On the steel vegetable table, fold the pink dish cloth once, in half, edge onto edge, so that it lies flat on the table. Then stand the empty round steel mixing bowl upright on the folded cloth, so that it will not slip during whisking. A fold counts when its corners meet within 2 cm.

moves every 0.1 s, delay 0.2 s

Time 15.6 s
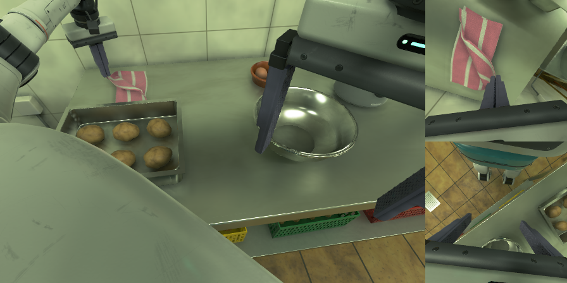C551 R528549281500600500420500560128e590494240 L404597411484598509425494434002e410540331

L522487521506501513500
L514493514504501509500
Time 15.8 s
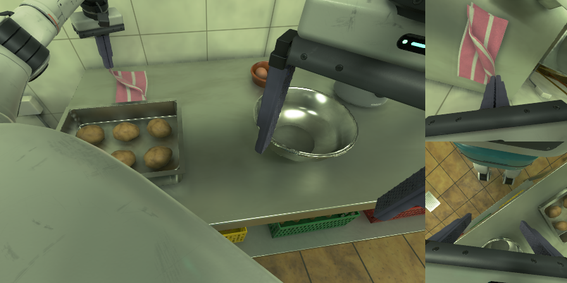C551 R528549281500600500420500560128e590494240 L408592416476596513425490434002e415538333

hold
hold
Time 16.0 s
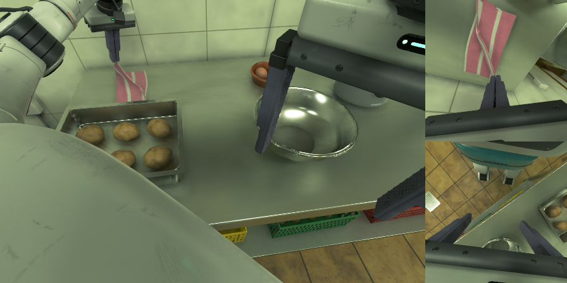C551 R528549281500600500420500560128e589494240 L413588420467593517426485434002e421537336

hold
hold
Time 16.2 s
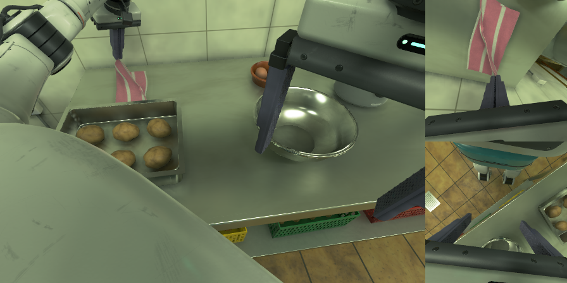C551 R528549281500600500420500560128e589494240 L414588421464591518426484434002e423537337

hold
L506507507503501505500
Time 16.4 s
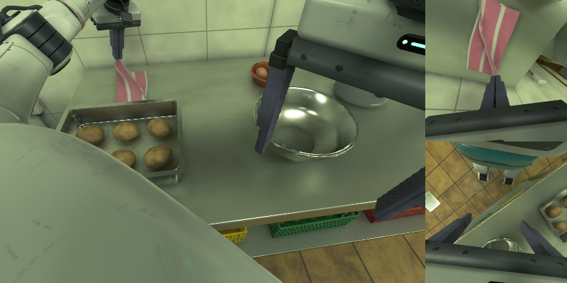C551 R528549281500600500420500560128e590494240 L414588421464591518426484434002e423537337

L512513514506503511500
L514516516506503514500
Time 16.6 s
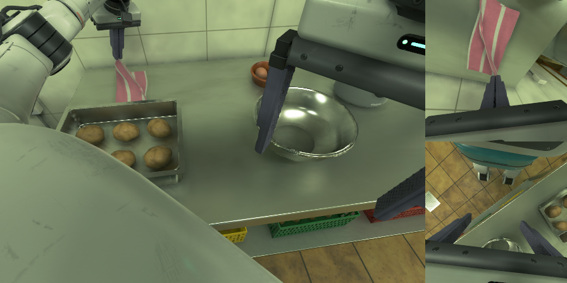C551 R528549281500600500420500560128e590494240 L414588421464591518426484434002e423537336

L513516515507503514500
L512515512507503511500
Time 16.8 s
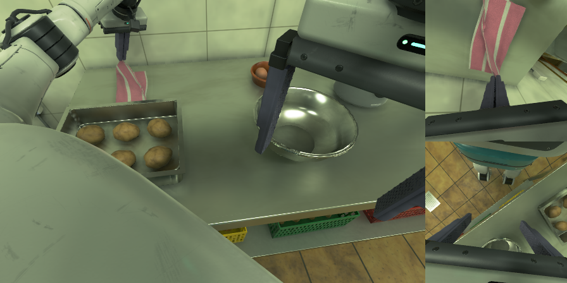C551 R528549281500600500420500560128e590494240 L417591425457587523426481435001e425540337

L512515511507503508500
L511515510507503507500
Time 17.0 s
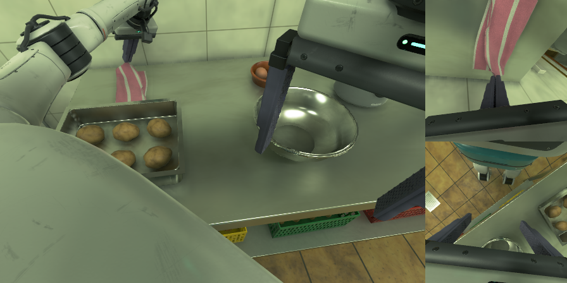C551 R528549281500600500420500560128e590494240 L419594428448581528427476436001e430542338

L511516508507502506500
L511516508506502505500e510506500
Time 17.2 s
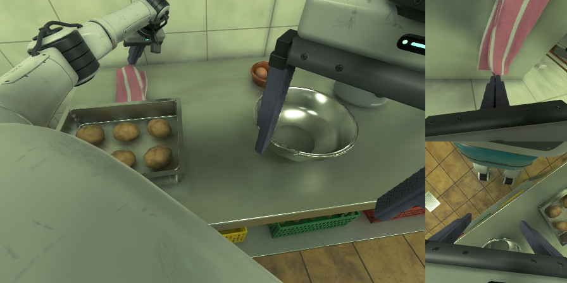C551 R528549281500600500420500560128e590494240 L422598430444576533428475436001e432545338

L510515508506503505500e510504502
L506508505504502503500e505502501
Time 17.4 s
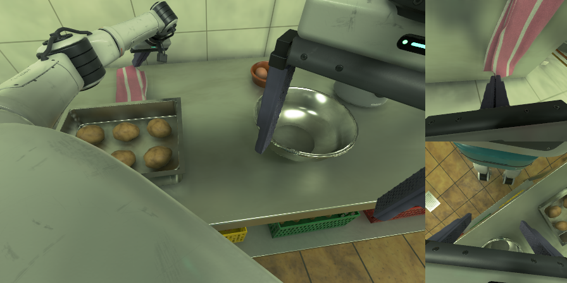C551 R528549281500600500420500560128e590494240 L424601432441571538428474436001e434547338

L502503501
L500500500500500500500
